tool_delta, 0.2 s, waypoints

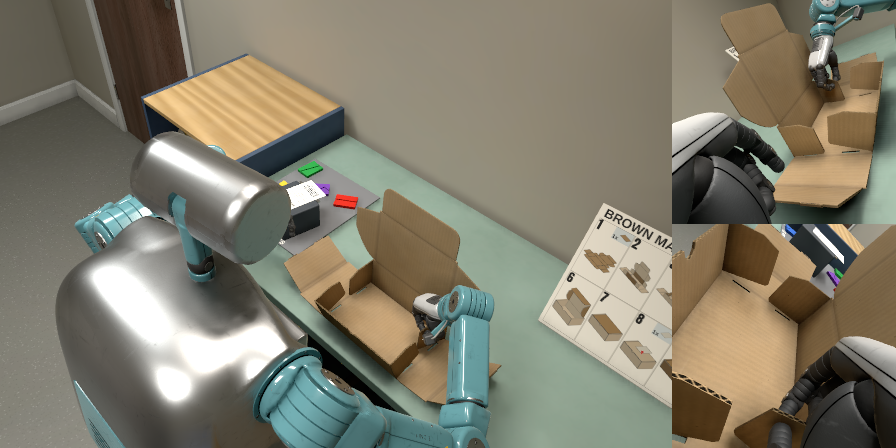R 188 1101 863, 1 100 1, -42 0 91, 0, tips 17 37 106, 20 50 107, 6 46 62. L -150 1031 1100, 21 92 -34, -96 26 10, 49, tips 18 -7 120, 16 -93 123, 5 -49 101. Base. Camera 1146, 0 67 74, 100 0 0

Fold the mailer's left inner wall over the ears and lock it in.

R500499504500501500501t504517490i504484485m500499501 L500500500500500500547t498518503i505488501m499448524 B500500500
